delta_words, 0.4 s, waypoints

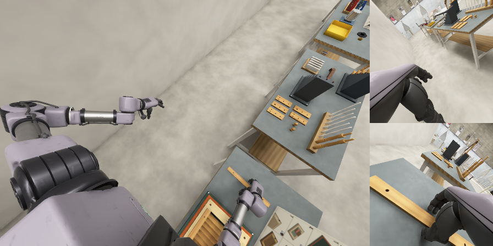R 440 958 -56, 1 100 1, 70 -2 71, 41, tips 15 18 125, 23 74 125, 5 74 125, -11 40 66, -27 38 59. L -188 695 384, 0 100 0, -67 0 -74, 96, tips 15 12 123, 26 -105 124, 5 -106 125, -16 -106 122, -40 -102 103. Base. Camera 955, 0 92 40, 100 0 0

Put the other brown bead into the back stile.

R left 2 down 3 near 1 close 22t500512500i499491500m500491500r500501500l500501500 L right 0 B500500500
